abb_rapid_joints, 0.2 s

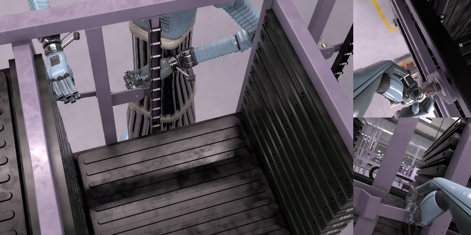R joints 26 71 -55 115 -142 -1 -138, 453 -91 1199, 11 48 -87, 73 56 40, 3, tips 16 77 125, 25 97 128, 6 97 129, -12 100 123, -28 107 106. L joints -26 38 -49 119 50 25 149, 280 41 1170, 65 -21 73, -55 54 64, 0, tips 14 -85 124, 25 -94 127, 6 -92 126, -12 -97 123, -28 -99 107. Torso joints 685. Camera 1161 646 2614, -48 -23 -85, -48 88 3
T_ROB_R: MoveAbsJ [26.5,70.8,-55.2,115.3,-141.9,-1.4,-138.4], vmax, fine, tool0;
T_ROB_R: g_MoveTo 3.1;
T_ROB_R: Set_thumb [16.2,77.4,124.8];
T_ROB_R: Set_index [24.9,97.0,128.5];
T_ROB_R: Set_middle [6.5,97.1,129.0];
T_ROB_R: Set_ring [-11.6,99.6,122.9];
T_ROB_R: Set_little [-27.7,106.5,106.5];
T_ROB_L: MoveAbsJ [-26.4,37.6,-49.4,119.3,49.9,24.5,149.3], vmax, fine, tool0;
T_ROB_L: g_MoveTo 0.0;
T_ROB_L: Set_thumb [14.5,-85.2,123.8];
T_ROB_L: Set_index [24.5,-93.5,126.9];
T_ROB_L: Set_middle [6.1,-91.6,125.8];
T_ROB_L: Set_ring [-11.5,-96.7,122.8];
T_ROB_L: Set_little [-27.7,-99.3,106.8];
Set_torso [684.5];

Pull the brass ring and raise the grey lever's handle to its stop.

T_ROB_R: MoveAbsJ [25.7,71.0,-54.2,116.0,-141.9,-1.1,-138.5], vmax, fine, tool0;
T_ROB_R: g_MoveTo 9.9;
T_ROB_R: Set_thumb [16.2,73.4,125.8];
T_ROB_R: Set_index [24.9,101.0,127.5];
T_ROB_R: Set_middle [6.5,100.2,128.7];
T_ROB_R: Set_ring [-11.6,104.6,122.0];
T_ROB_R: Set_little [-27.6,111.0,106.4];
T_ROB_L: MoveAbsJ [-26.5,37.1,-48.9,119.1,50.2,24.0,149.0], vmax, fine, tool0;
T_ROB_L: g_MoveTo 14.9;
T_ROB_L: Set_thumb [16.5,-72.2,126.8];
T_ROB_L: Set_index [25.5,-105.5,126.9];
T_ROB_L: Set_middle [6.1,-106.6,126.8];
T_ROB_L: Set_ring [-11.5,-105.7,122.8];
T_ROB_L: Set_little [-27.7,-108.3,105.8];
